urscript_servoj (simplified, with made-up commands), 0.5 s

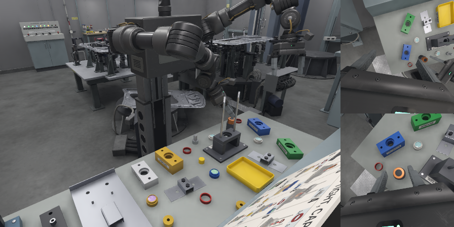R joints 96 -2 -116 118 -48 -42 -27, 443 65 97, 43 44 -79, 72 -69 0, 56. L joints 128 35 -126 104 -57 17 -51, 574 242 282, 22 -13 -97, -50 -87 0, 110. Torso joints 813. Base. Camera 953 -681 528, -71 54 -45, 61 79 -2
right: servoj([1.6668, -0.0293, -2.0319, 2.0512, -0.8446, -0.7286, -0.4667])
right: rq_move(125)
left: servoj([2.2292, 0.6113, -2.1998, 1.8204, -0.9942, 0.3035, -0.8835])
left: rq_move(0)
set_torso([0.813])
set_base([0.000, 0.000, 0.0000])

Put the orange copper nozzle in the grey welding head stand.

right: servoj([1.6439, -0.0295, -2.0383, 2.0254, -0.8257, -0.7330, -0.5009])
left: servoj([2.2264, 0.6131, -2.2010, 1.8203, -0.9929, 0.3011, -0.8849])
